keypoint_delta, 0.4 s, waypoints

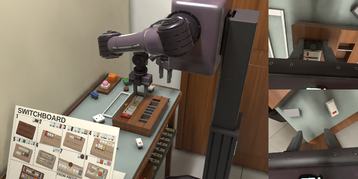R 158 819 1410, 0 100 0, -57 0 82, 53. L 25 854 1308, 1 100 0, 92 0 -39, 44. Base. Camera 935, -1 53 85, 100 1 0

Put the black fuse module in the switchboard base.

R500500500 L501500500507500494489499502
